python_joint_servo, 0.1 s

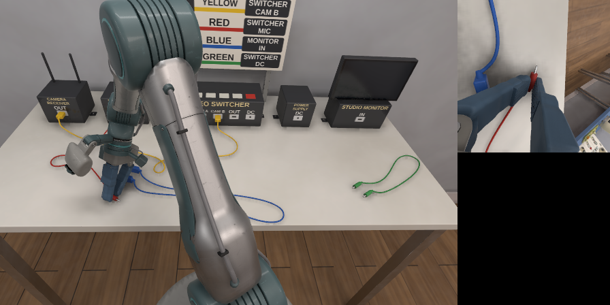R joints -52 30 111 31 58 -48, 228 421 12, -47 10 -88, -86 17 48, 8. Torso joints 35. Base. Camera -135 -13 637, 71 19 -68, 31 -95 5
arm.servo_j([-0.900, 0.518, 1.929, 0.533, 1.006, -0.833])
arm.gripper.move(0.008)
torso.move(0.035)
base.move(0.000, 0.000, 0.000)

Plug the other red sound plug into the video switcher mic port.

arm.servo_j([-0.902, 0.516, 1.934, 0.534, 0.996, -0.837])
arm.gripper.move(0.003)
